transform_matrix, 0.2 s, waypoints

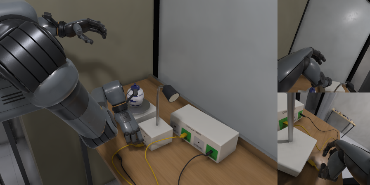R 428 14 54, 11 3 -99, -14 -99 -5, 11, tips 17 27 108, 26 65 109, 6 44 75, -13 40 66. L 413 243 436, 34 -86 -37, -92 -24 -29, 57, tips 17 -10 124, 27 -83 125, 6 -84 125, -16 -84 121. Base. Camera 13 -675 766, 46 72 -52, 83 -55 -2
right matrix: 0.985 -0.136 0.107 0.428 -0.140 -0.990 0.031 0.014 0.102 -0.045 -0.994 0.054; gripper: 0.011; thumb: 0.017 0.027 0.108; index: 0.026 0.065 0.109; middle: 0.006 0.044 0.075; ring: -0.013 0.040 0.066
left matrix: -0.161 -0.925 0.344 0.413 -0.441 -0.244 -0.864 0.243 0.883 -0.291 -0.368 0.436; gripper: 0.057; thumb: 0.017 -0.010 0.124; index: 0.027 -0.083 0.125; middle: 0.006 -0.084 0.125; ring: -0.016 -0.084 0.121
base: 0.000 0.000 0.000

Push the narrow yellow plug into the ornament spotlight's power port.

right matrix: 0.983 -0.160 0.091 0.427 -0.163 -0.986 0.019 0.014 0.087 -0.034 -0.996 0.053; index: 0.025 0.065 0.109
left matrix: -0.161 -0.925 0.344 0.412 -0.440 -0.244 -0.864 0.243 0.884 -0.290 -0.367 0.436
